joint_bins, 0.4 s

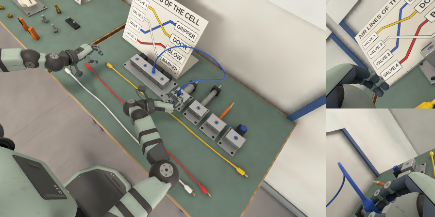R joints 77 9 84 80 16 108 26, 646 -53 116, 100 4 -6, 4 -100 -1, 11, tips 13 26 104, 19 49 106, 5 50 105, -9 36 47. L joints 99 86 70 120 14 37 -70, 547 366 83, 52 -5 -85, -84 -19 -51, 30, tips 13 -18 105, 20 -61 105, 6 -61 105, -8 -34 56. Torso joints 673. Base. Camera 292 -237 738, 37 26 -89, 68 -73 7

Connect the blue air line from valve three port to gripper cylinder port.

128 126 128 126 128 128 128 0 128 128 128 128 128 128 128 128 128 128 128 128 124 130 123 127 117 126 115 96 128 128 128 128 128 128 128 128 128 128 128 128 128 128 128 128
